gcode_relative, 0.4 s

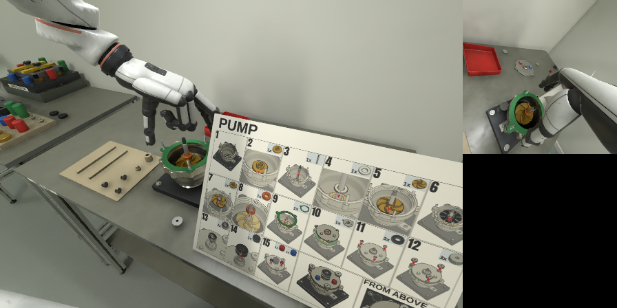R 544 -1 1029, -5 -4 -100, 28 -96 3, 136, tips 21 -13 176, 33 146 177, 9 147 178, -14 57 94, -30 55 85. Camera 136 -216 1321, 76 17 -63, 18 -98 -5

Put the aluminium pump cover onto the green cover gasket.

G91 G1 X26.7 Y-2.7 Z22.9
M100 (thumb) -0.3 -1.6 -0.1
M100 (index) 0.1 2.6 -0.1
M100 (middle) 0.1 1.4 0.1
